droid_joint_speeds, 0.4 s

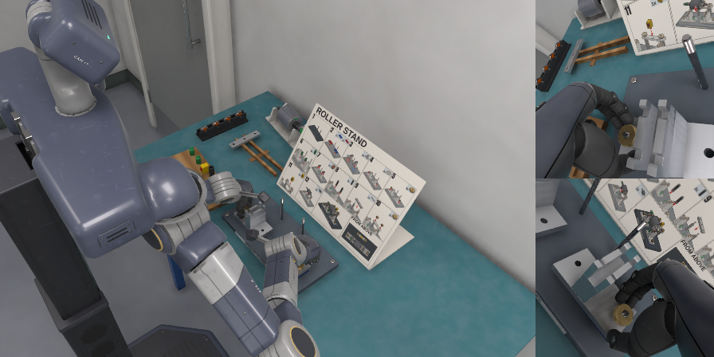R joints 78 61 -129 108 21 -38 43, 397 -204 55, 0 -1 -100, 93 37 0, 34, tips 15 22 125, 24 71 126, 6 71 125, -10 40 62, -22 39 56. L joints 71 -37 -83 92 -67 -65 58, 398 48 52, 0 0 -100, -79 -62 0, 34, tips 14 -23 124, 23 -72 125, 6 -72 125, -10 -41 62, -22 -39 56. Torso joints 735. Base. Camera -109 -733 1130, 42 56 -71, 79 -61 0

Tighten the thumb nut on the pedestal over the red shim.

[-0.21, 0.32, -0.11, -0.10, 0.37, 0.44, -0.29, 0.65, 0.000, 0.000, 0.000, 0.000, 0.000, 0.000, 0.000, 0.000, 0.000, 0.000, -0.001, 0.005, 0.000, 0.000, 0.003, -0.01, 0.00, 0.00, 0.00, -0.01, -0.01, 0.01, 0.65, 0.004, 0.002, -0.001, 0.000, 0.000, 0.000, -0.001, 0.003, -0.001, 0.001, 0.001, 0.003, 0.001, -0.002, 0.007, 0.000, 0.001, 0.000, -0.001]
